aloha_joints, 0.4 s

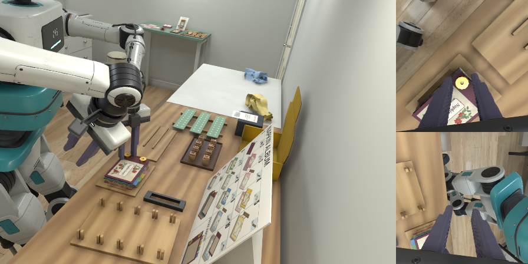R joints -15 112 8 106 -41 95 -38, 277 -355 214, -42 38 -82, -68 47 57, 34. L joints 88 -4 -101 86 89 -79 -147, 376 -94 49, 0 0 -100, 84 54 0, 34. Torso joints 356. Base. Camera 426 -960 620, 18 86 -47, 98 -12 14
[1.534, -0.068, -1.763, 1.502, 1.545, -1.379, -2.568, 0.27, -0.268, 1.961, 0.137, 1.845, -0.722, 1.652, -0.671, 0.27, 0.356, 0.000, 0.000, 0.000]

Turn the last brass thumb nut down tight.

[1.563, -0.063, -1.731, 1.511, 1.571, -1.411, -2.570, 0.47, -0.267, 1.961, 0.137, 1.845, -0.722, 1.652, -0.671, 0.27, 0.356, 0.000, 0.000, 0.000]
